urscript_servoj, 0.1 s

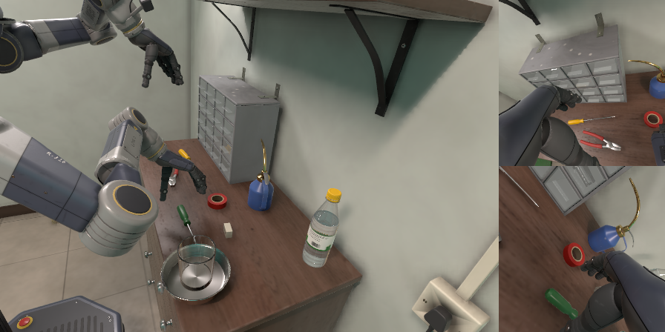R joints 18 57 -89 99 17 -96 65, 474 -42 76, 3 -26 -96, 100 8 1, 92, tips 15 -7 125, 21 100 126, 4 101 125, -13 101 122, -27 99 105. L joints 35 102 -63 108 72 -109 100, 464 113 352, 6 -20 -98, -87 -48 5, 96, tips 15 12 123, 21 -106 124, 4 -106 125, -13 -107 122, -28 -104 102. Torso joints 605. Camera 326 -677 538, 43 76 -49, 89 -43 11
servoj([0.3205, 0.9941, -1.5613, 1.7246, 0.2973, -1.6741, 1.1315]) # right
rq_move(10) # right
set_thumb([0.015, -0.007, 0.125]) # right
set_index([0.021, 0.100, 0.126]) # right
set_middle([0.004, 0.101, 0.125]) # right
set_ring([-0.013, 0.101, 0.122]) # right
set_little([-0.027, 0.099, 0.105]) # right
servoj([0.6055, 1.7737, -1.1023, 1.8887, 1.2640, -1.8956, 1.7456]) # left
rq_move(0) # left
set_thumb([0.015, 0.012, 0.123]) # left
set_index([0.021, -0.106, 0.124]) # left
set_middle([0.004, -0.106, 0.125]) # left
set_ring([-0.013, -0.107, 0.122]) # left
set_little([-0.028, -0.104, 0.102]) # left
set_torso([0.605])

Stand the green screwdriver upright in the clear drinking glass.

servoj([0.3210, 0.9577, -1.5862, 1.6932, 0.2686, -1.6659, 1.1799]) # right
set_little([-0.028, 0.100, 0.105]) # right
servoj([0.6057, 1.7740, -1.1016, 1.8878, 1.2645, -1.8956, 1.7448]) # left
